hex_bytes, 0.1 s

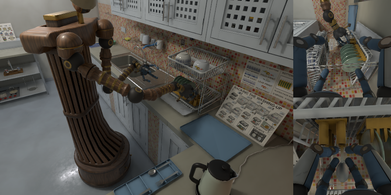R 425 854 1386, 72 53 45, -3 -62 78, 32, tips 0 -25 179, 26 0 179, 0 26 179, -26 0 179. L 63 770 1616, 68 10 -72, -56 70 -43, 129, tips 0 74 179, 74 0 179, 0 -75 179, -74 0 179. Base. Camera 980, 0 54 84, 100 0 0

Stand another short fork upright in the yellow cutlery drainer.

81E7E17BE800800800D5A800800800800800800800800800800800800800800800800800800559800800800800800800800800800800800800800800800
